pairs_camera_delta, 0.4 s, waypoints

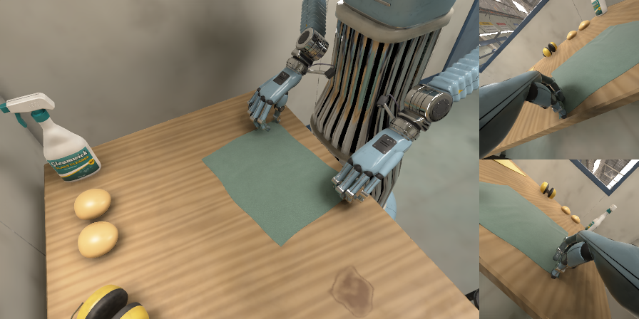R 97 -113 931, 9 68 73, -82 46 -34, 26, tips 16 67 127, 25 110 127, 6 110 127, -11 111 122, -28 114 106. L 275 62 755, 5 66 75, 82 -46 35, 25, tips 16 -68 127, 25 -110 127, 6 -110 127, -11 -111 122, -28 -114 106. Camera 644, -9 -66 -75

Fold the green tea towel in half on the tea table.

R: position x=+1 y=+2 z=+3 rotation rx=+0.1 ry=-0.5 rz=+0.1 grip=-15 thumb thumb_x=+0 thumb_y=+7 thumb_z=-1 index index_x=+0 index_y=-9 index_z=+0 middle middle_x=+0 middle_y=-9 middle_z=+0 ring ring_x=+0 ring_y=-9 ring_z=+0 little little_x=+0 little_y=-9 little_z=+0 | L: position x=+2 y=+3 z=+4 rotation rx=+0.5 ry=+0.5 rz=-0.1 grip=-14 thumb thumb_x=+0 thumb_y=-6 thumb_z=-1 index index_x=+0 index_y=+9 index_z=+0 middle middle_x=+0 middle_y=+8 middle_z=+0 ring ring_x=+0 ring_y=+9 ring_z=+0 little little_x=+0 little_y=+9 little_z=+0
